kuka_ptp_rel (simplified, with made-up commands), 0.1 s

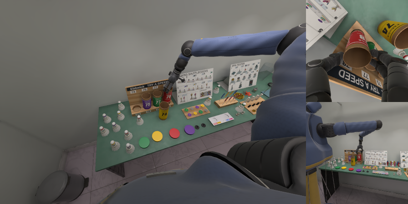R joints 106 60 -117 110 -61 2 9, 753 -369 220, 19 18 -97, -65 76 2, 72, tips 0 -48 177, 15 46 178, -15 47 178. Torso joints 782. Base. Camera 131 -32 815, 63 -20 -75, -30 -95 0

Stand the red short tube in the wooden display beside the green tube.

PTP_REL {A1 -0.15, A2 0.02, A3 -0.02, A4 -0.01, A5 0.11, A6 -0.11, A7 -0.06}
GRIP(57.2)
